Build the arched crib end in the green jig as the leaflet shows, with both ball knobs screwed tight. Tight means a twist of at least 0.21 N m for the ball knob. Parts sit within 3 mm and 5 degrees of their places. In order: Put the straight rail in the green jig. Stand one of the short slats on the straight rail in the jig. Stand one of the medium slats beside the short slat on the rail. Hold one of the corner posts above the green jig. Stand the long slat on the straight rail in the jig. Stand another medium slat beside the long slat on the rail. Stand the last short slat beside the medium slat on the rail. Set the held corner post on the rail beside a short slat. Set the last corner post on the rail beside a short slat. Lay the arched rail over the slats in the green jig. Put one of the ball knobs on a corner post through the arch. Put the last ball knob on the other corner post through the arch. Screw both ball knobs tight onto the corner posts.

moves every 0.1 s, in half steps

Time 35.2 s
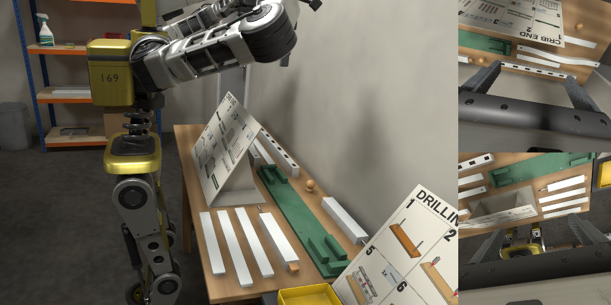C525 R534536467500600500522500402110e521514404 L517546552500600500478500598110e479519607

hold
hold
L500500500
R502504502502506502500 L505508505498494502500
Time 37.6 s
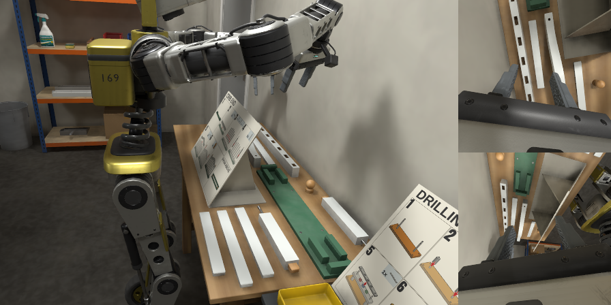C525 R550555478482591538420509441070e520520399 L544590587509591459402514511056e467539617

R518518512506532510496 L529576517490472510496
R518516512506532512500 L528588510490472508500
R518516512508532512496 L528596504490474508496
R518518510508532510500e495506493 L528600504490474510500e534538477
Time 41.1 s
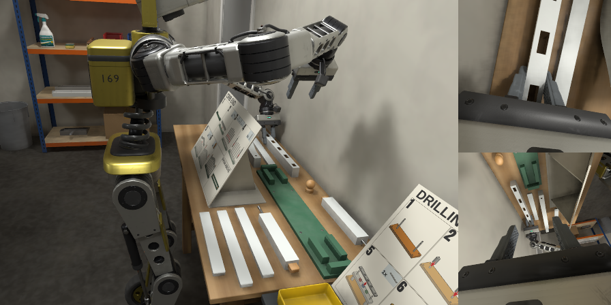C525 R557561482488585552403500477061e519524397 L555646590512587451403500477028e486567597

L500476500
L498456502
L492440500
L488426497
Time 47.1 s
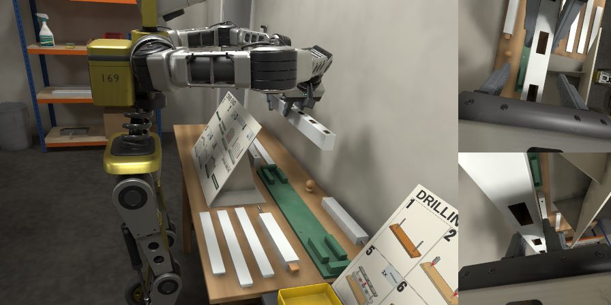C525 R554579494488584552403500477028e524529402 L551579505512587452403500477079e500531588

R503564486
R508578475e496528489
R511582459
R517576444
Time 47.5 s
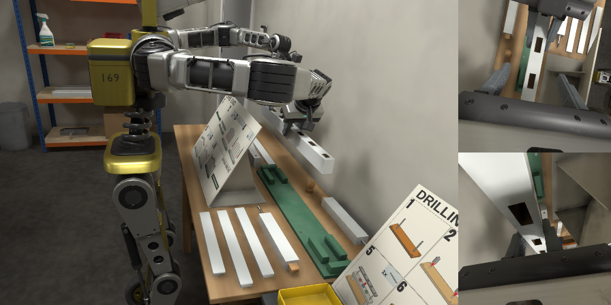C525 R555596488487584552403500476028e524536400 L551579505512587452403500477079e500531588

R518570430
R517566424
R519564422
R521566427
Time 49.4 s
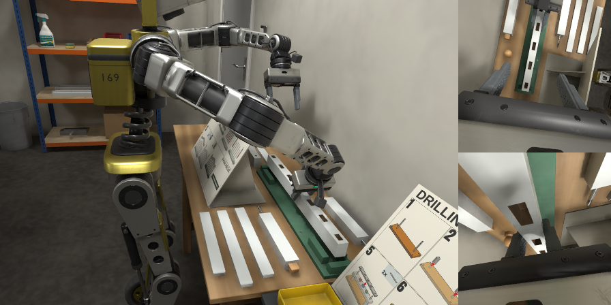C525 R562634460487584552403500477028e518553394 L551579505512587452403500477079e500531588

hold
hold
R498502502
R498508502
R498514502500500502500
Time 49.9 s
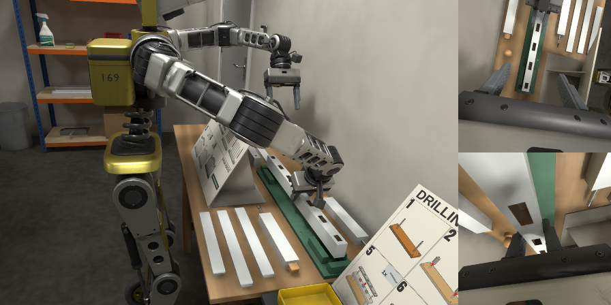C525 R562635460487584552403500477028e518553395 L551579505512587452403500477079e500531588

R500518502
R500520500
R500520498
R500520500
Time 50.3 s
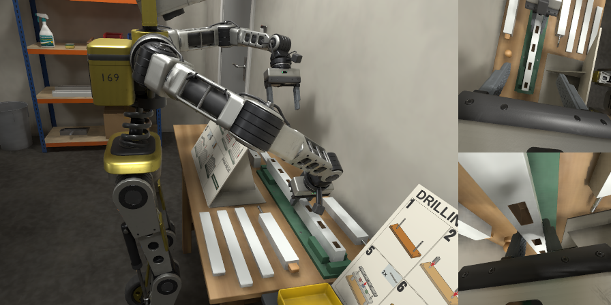C525 R562639460487584553403499477028e518556396 L551579505512587452403500477079e500531588

R500520502
R500514502 L500500500
R498510502
hold
hold
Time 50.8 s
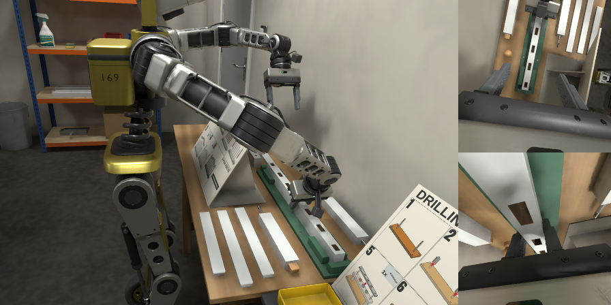C525 R562642460488585551403500477028e519557397 L551579505512587452403500477079e500531588

R498504502502500502522
hold
hold
hold
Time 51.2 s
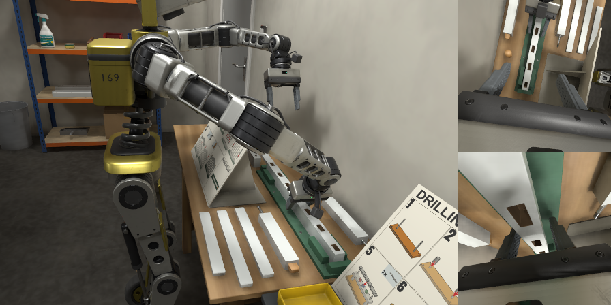C525 R562643461487585552403499477050e519558398 L551579505512587452403500477079e500531588

hold
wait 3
R500500498
hold
hold
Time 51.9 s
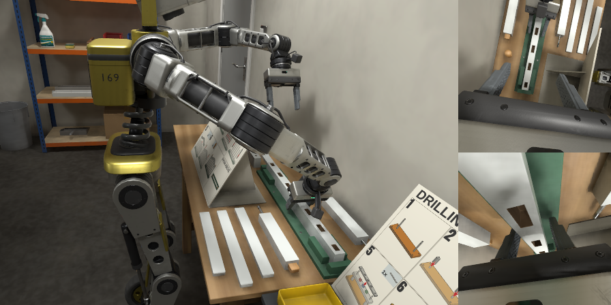C525 R562643460487584552403499477050e519558398 L551579505512587452403500477079e500531588

hold
R500498498 L498498508500494502500
R501494496 L497496516503488505503
R502486492 L492496527505478507500
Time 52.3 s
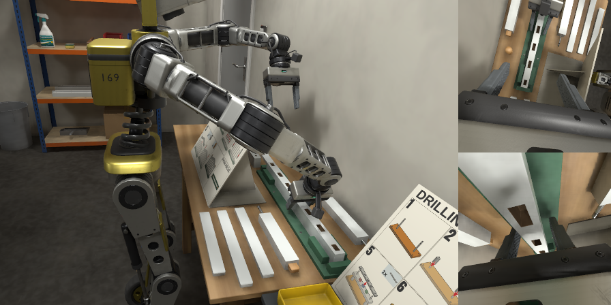C525 R562642460487584552403499477050e519557397 L551578507513588453404498471082e499530589

R503480488 L488494534506470510493
R503478486 L487494540508466510500
R503480488 L486492542508466512496
R504480491 L485494542508466512500
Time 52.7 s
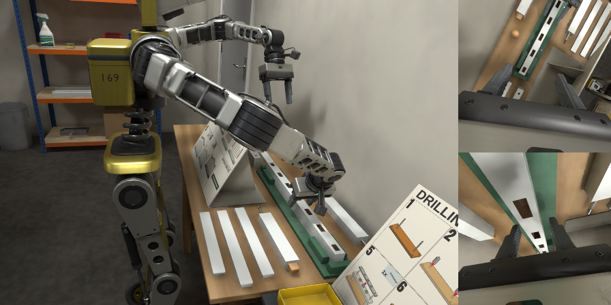C525 R562638457487584552403499477050e518555395 L548577516516591462415493448074e495526593

R504480493 L485496540510466512500
R503482495500500498500 L485496538510466512500
R505486495 L487498540508466512496
R507486495498500498500 L486496542508466512500
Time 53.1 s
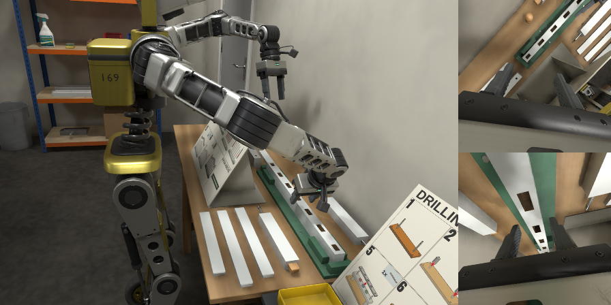C525 R563634456487584552403500477050e517553393 L545576523517594470429491430070e492522597

R507484497 L485496540508466512500
R504484499498500498500 L485494538508466510500
R503486503 L485492538510466512497
R507488506498502498500 L485492542510466512500e484476507
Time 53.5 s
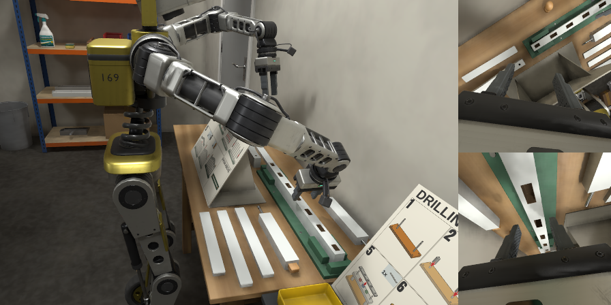C525 R565631456489585551403501477050e517552393 L541575533515597481453490412067e488519599

R509488506 L485494542508464512500
R506490508497500497500 L481496539508466510500
R508490510 L481496539508466512496
R510492512499500496500 L481494541508466512500
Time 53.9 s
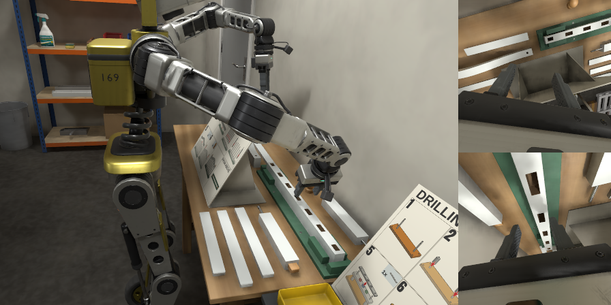C525 R566629458490586550403502478050e518550393 L538574540511599489475492404063e485515601

R510492512497500495500 L483494541508466512500
R508492512497500495500 L483496539510466512500
R510492512497500495500 L485496540508466512497
R511494515497502495500 L481500541504466511507
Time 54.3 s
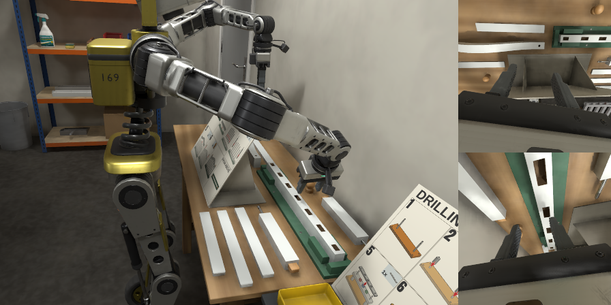C525 R568627460494587548403505478050e519549395 L534573549504600497501497400060e482513602

R512492519497502495500 L476506542502466511500
R510494521497500495500e511488513 L473512547498466508500
R510494519497500495500 L470518551492466506500
R510494519497500495500 L467522554488466506500
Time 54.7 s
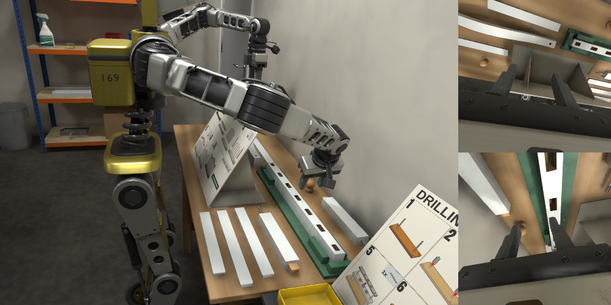C525 R571626465498589546403509478050e521547397 L528576560499600494529494405060e475516609

R510494521497500495500 L465522554488466506496e442520538
R510494519497500495500 L467524554488466506500
R510494519497502493500 L470522553488466506500
R512494519497502493500 L469524555487466505500
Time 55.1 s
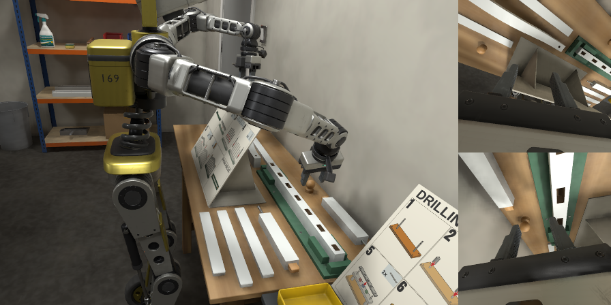C525 R573624469502590544403512479050e523546400 L521581572498599484553488416056e462521617

R512494519497500495500 L467526554487464505500
R512496519497500495500 L467526554488464506500
R510496519497500495500 L470524553488466506497
R510496519497502495500 L470524553488466506500
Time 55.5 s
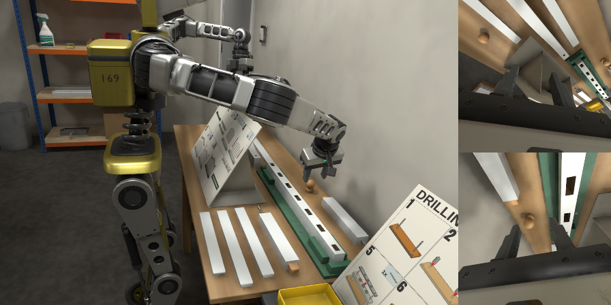C525 R575623473505591542404515478050e525546403 L514586583499597474573483434053e448528622

R510498521497502495500 L470524553488466506500
R508500520497500495500 L469524555488466506500
R508500520 L469524555488466506500
R506500518498500498500 L469524555488466506500
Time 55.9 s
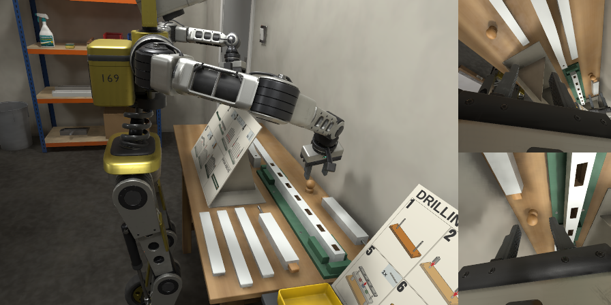C525 R577623477507591540404517478050e527545406 L507591595503594466588481457053e436535623

R506502518497500497500 L470524553487466505497
R506504518497500495500 L471528555486466507507
R506504520 L471536555486468507500
R504504519498502498500 L473550555484472509500
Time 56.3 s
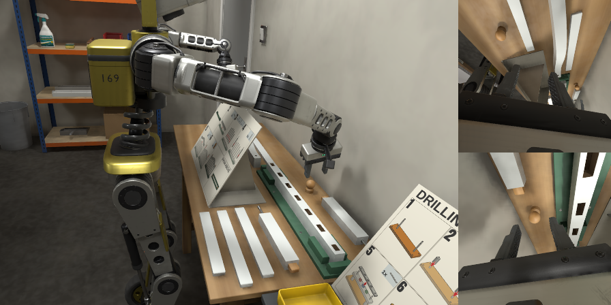C525 R578624481509592539404519478050e529545410 L501598606508590457597482481050e426539623

R504504519498502498500 L475562556480474508500
R504504519498500498500 L475572558477476509500
R502508519498500498500 L475576556477476509497
R500512518 L475580556477476511500
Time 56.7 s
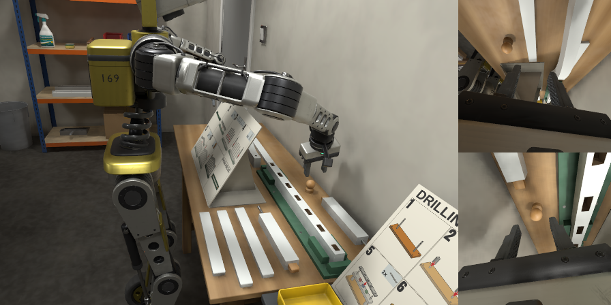C525 R579625485511592538405520478050e530545413 L496614618511582444599488502047e427541623

R498516518 L475580558477478511500
R498516516 L475578558477478511500
R499516514 L476574554479478510500e571550495
R497512512 L480558543484482507500
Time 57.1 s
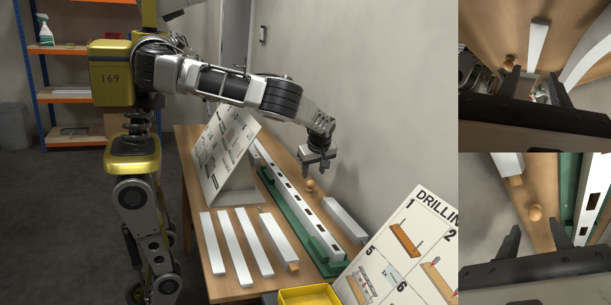C525 R578629489511592537405521479050e531547417 L490630630515573433598498519047e442546623

R498508508e502498509 L486542528488488506500
L495522515495494503500
hold
hold
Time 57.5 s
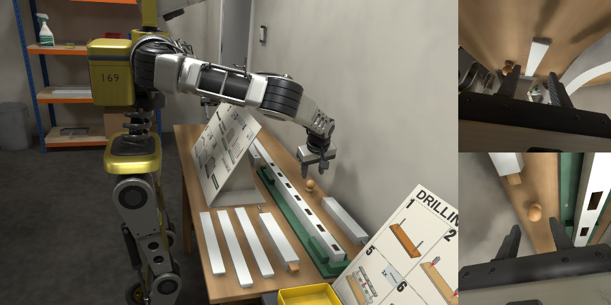C525 R578629489511592537405521479050e532547418 L489634633516570431597500523047e449553621

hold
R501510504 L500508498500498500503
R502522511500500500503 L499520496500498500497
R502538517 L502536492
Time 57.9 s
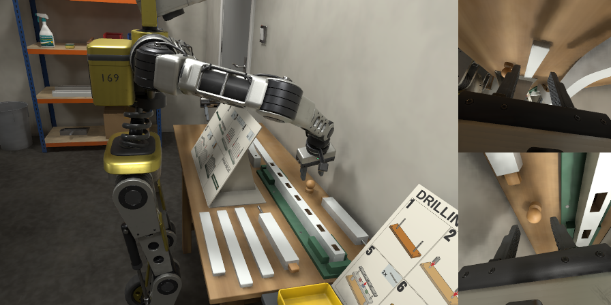C525 R578631490511592538404520479053e532549419 L489636632517570431597500523048e449554621

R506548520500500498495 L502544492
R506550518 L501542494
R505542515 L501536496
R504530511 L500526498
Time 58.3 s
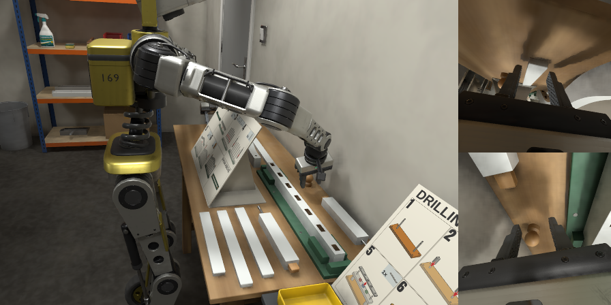C525 R580642495512592538405521479048e532555426 L490645631517570431597500523044e453562618

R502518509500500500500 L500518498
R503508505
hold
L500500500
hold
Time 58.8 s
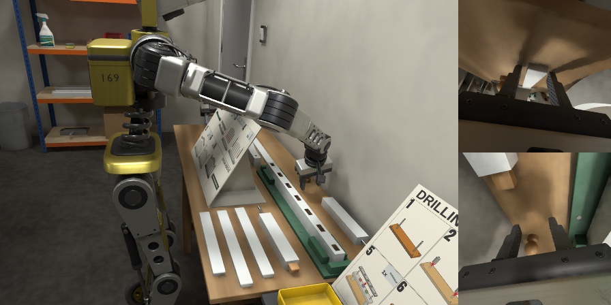C525 R580644495512592538405521478048e532557428 L490647630517570431597500523044e455565616

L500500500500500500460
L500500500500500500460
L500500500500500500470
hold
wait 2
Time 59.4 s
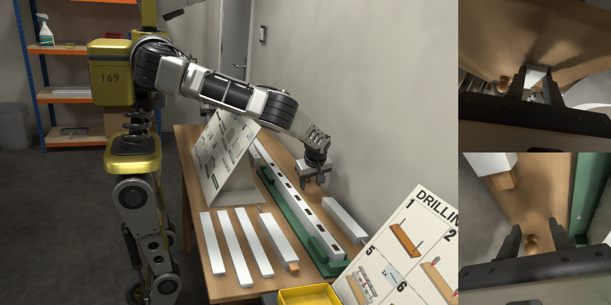C525 R580644495512592538405521478048e532557428 L490647630517571431597500523029e454565616

R497494497498494498500
R495488495497488495504
R492478488494480490500
R487472485493472486500
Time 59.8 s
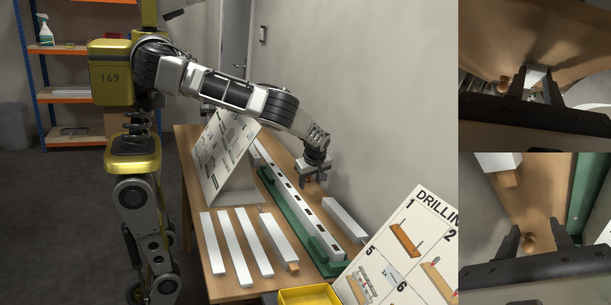C525 R579641494512592537408524470052e532555425 L490647630517570431597500523029e454565616

R485470482491468484500
R487470485491468484500
R490474492491468486500
R490480500491468486503
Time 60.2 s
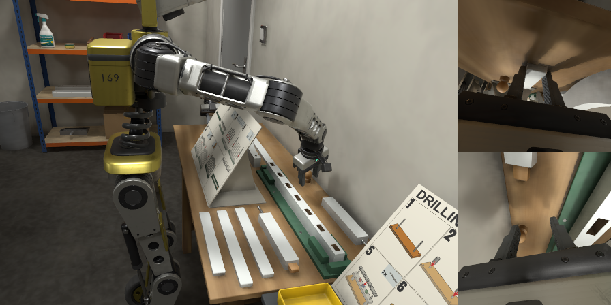C525 R576635491515593534421532448052e532549420 L490647630517570431597500523029e454565616

R496486509491468486500
R498492516491468484495
R499494522493468484500e506488518
R499494524493470484500
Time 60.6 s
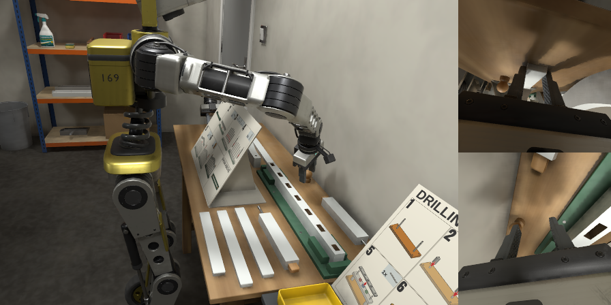C525 R576633494518593532440536429050e533547422 L490647630517570431597500523029e454565617

R501494525491470486500
R501496523491468486500
R499496522491468484500
R500496520491468484500
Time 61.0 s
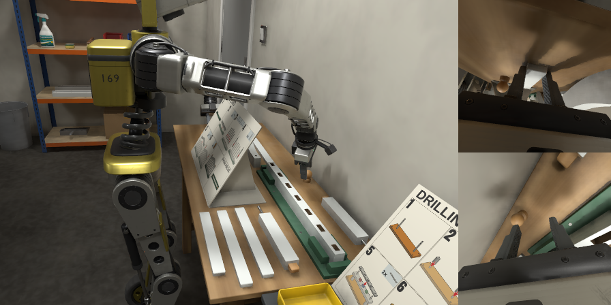C525 R576632499521593531462537415050e534545427 L490647630517570431597500523029e454565617

R499496522491470484500
R501496523491470484500
R501494523493468484500
R503496521493468486500
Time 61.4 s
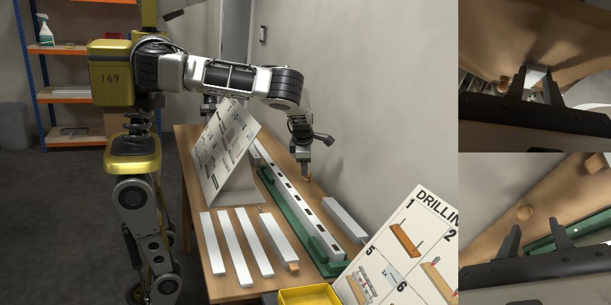C525 R575631504525592531488535407050e535545430 L490647630517570431597500523029e454565617

R506500520491468486500
R508504520491470484500
R510510519491470484500
R513512517491470486500
